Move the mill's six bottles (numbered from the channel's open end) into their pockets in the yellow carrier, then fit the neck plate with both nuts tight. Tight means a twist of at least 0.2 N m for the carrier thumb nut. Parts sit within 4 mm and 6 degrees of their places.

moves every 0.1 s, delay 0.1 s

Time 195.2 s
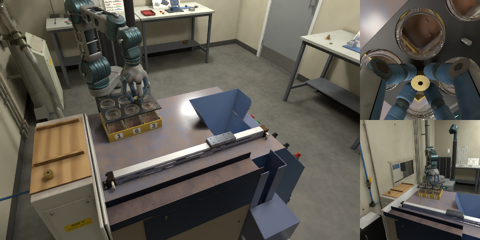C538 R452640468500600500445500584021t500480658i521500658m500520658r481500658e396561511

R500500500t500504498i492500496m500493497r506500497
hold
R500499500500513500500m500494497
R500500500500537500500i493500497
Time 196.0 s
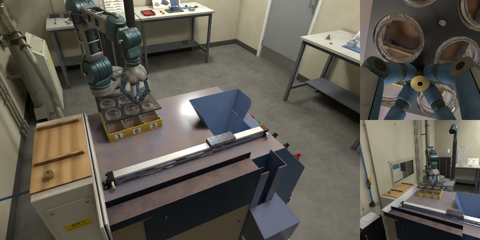C538 R452640468500600500509500600020t500480656i520500656m500519656r481500656e397561512

R500499501500560500500
R500499501500560500500i489499495r510499495e502500502
R500499501500560500500i490499495r510499495
R500499501500560500500
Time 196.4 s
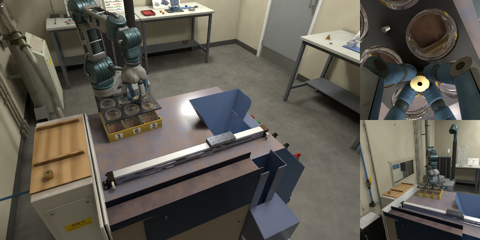C538 R452640468500600500588500547020t500480656i520500656m500519656r481500656e398561514

R500499501500560500500
R500499501500560500500
R500499501500560500500
R500499501501560500500
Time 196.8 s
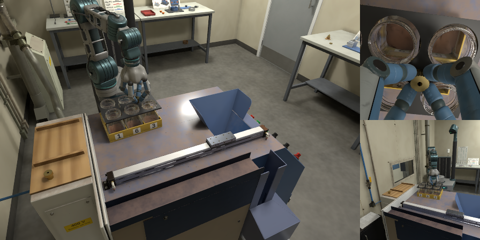C538 R452640468500600499596500472020t500480656i519500656m500519656r481500656e400561516

R500499501500560500500
R501499501500560500500
R501499501500560500500
R501499501500560500500
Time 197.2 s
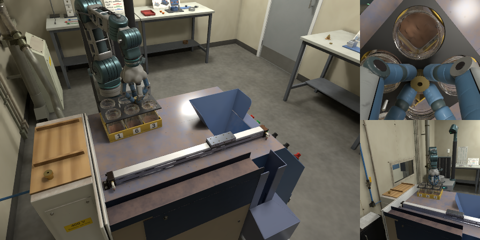C538 R452641468500600500538500408020t500481656i519500656m500519656r481500656e403562519

R501499501500560500500
R501499501499560500500i490499495r510499495e508502509
R501499501499560500500i490499495r510499495
R501499501500560500500i490499495r510499495
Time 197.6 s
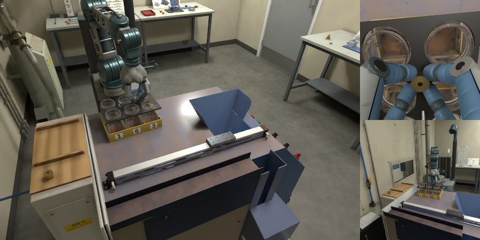C538 R452641468500600500453500412020t500481656i519500656m500519656r481500656e408563523

R501499500500560500500i490499495r510499495
R501499500499560500500i489499495r510499495
R501499501499560500500i490499495r510499495
R501499500500560500500i489499495r510499495
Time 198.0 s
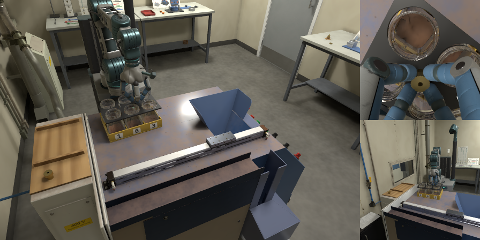C538 R452641468500600500402500481020t500481656i520500656m500519656r481500656e413563527

R501498500500560500500t500503499i494499498m500495498r505499498e514500508
R501497500499560500500t500501500i499500500m500501500r499500500
R500497500499547500500t500498500i502500500m500502500r498500500
R500498500500524500500t500498500m500502500r498500500
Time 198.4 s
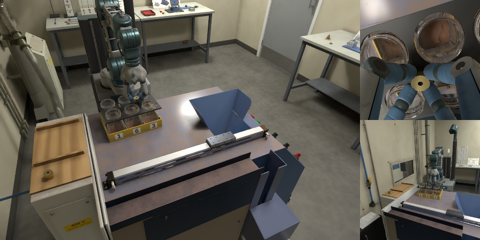C538 R452640468500600500429500571022t500480657i521500657m500521657r480500656e421563532

Ri501500499
hold
hold
R500500500500476500500t500497500i502500500m500503500r497500500
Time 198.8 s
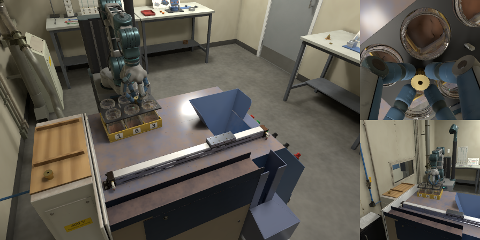C538 R452640468500600500439500579025t500478657i523500656m500522657r479500656e422563532

R500500500500452500500
R499500500500441500500
R500500500500441500500t500498501i502500501r498500501e482500490
R500500500500441500500m500502501r498500501
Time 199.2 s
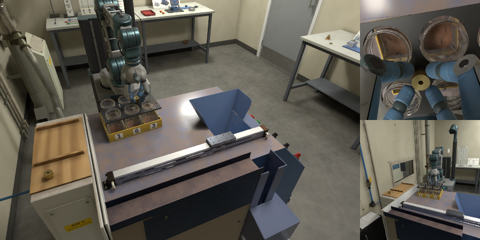C538 R452640468500600500406500534030t500476657i524500656m500525657r476500656e418563530

R500500500500441500500i502500501r498500501
R500499500500441500500t500499500
R500499500501441500500
R499500500501442500500r499500500
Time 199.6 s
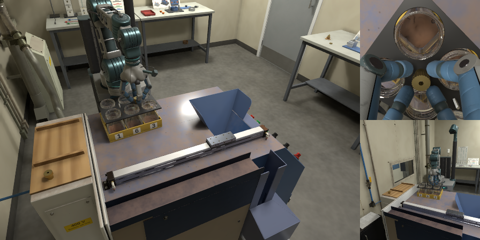C538 R453640468500600499414499450033t500474658i526500657m500526657r474500657e411563526

R500500500500442500500
R500500500500441500500
R500500500501441500500
R500500499501441500500
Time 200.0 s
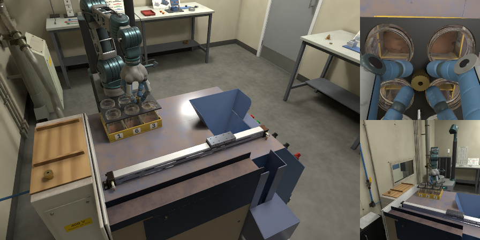C538 R452640468499600499483499402034t500473657i526500657m500526658r474500657e406563522

R500500500500441500500
R500500500500441500500
R500500500501442500500
R500500500501442500500
